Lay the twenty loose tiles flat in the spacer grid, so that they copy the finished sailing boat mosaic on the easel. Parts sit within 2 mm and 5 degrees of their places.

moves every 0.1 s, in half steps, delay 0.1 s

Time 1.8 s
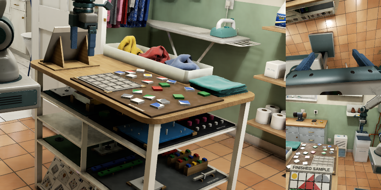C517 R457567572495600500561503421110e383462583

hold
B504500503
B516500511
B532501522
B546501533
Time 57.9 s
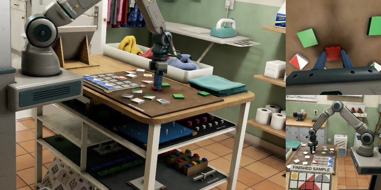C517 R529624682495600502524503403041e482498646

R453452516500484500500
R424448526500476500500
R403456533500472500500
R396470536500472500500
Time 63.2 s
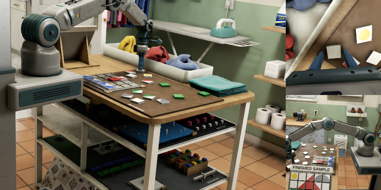C517 R509623760496600503493503400057e468529691

R500510500
hold
hold
hold
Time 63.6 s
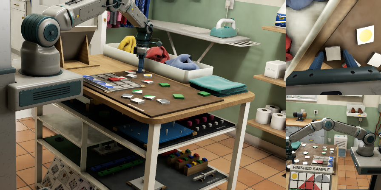C517 R509625760496600503493503400057e468529691

R500500500500500500480
hold
hold
hold
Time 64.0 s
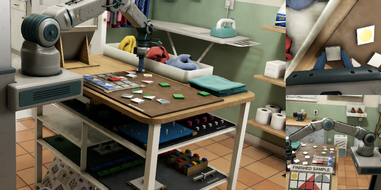C517 R509625760496600503493503400041e468529691

R500498500500500500495
R498488496
R491472492500504500500
R475454476500514500500
R455444460498526499500
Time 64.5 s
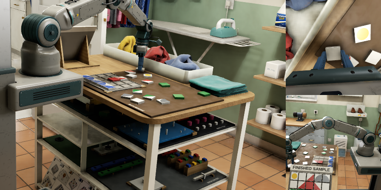C517 R507621758496600504489503401041e466523689

R435448442498534499500
R423458431500536500500
R419472424500536500500
R416480424499536502500
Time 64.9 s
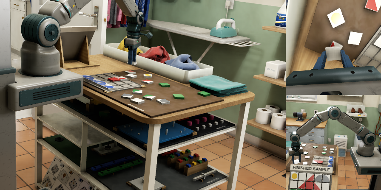C517 R493612745498600505466504406041e456501682

R416490424499538502500e451430462
R416498424499538502500e451440465
R417506422499538502500e452448470
R418514428499536502500e452458478
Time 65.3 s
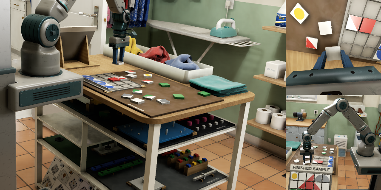C517 R476611730498600505442503419041e446488675

R425526432500534500500e460472488
R437538440498530499500e469486499
R458538462498518499500e486500507
R481532482e497510512
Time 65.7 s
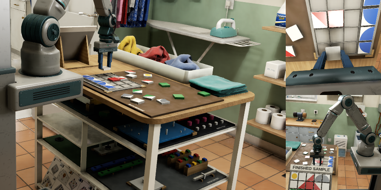C517 R463617719500600505427503432041e440484673

R494520494e502508508
Re502504504
hold
hold
hold
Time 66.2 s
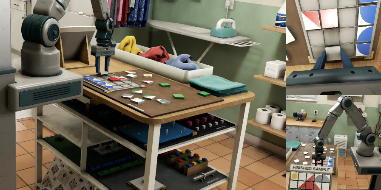C517 R462620718500600505427503432041e440486675

hold
R500508500501500503500
R501518503
R502522501
R501516503
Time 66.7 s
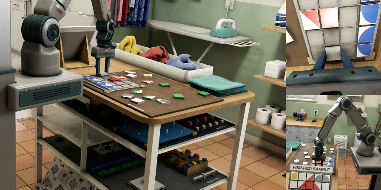C517 R462623718499600505427502432041e442488676

hold
R500502500
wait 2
R500502500500500500516
hold
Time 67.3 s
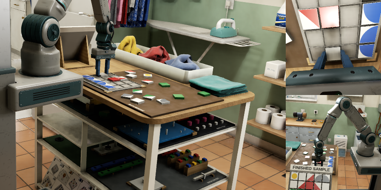C517 R462624718499600505427503432041e442488677

hold
hold
R502492501
R505480503
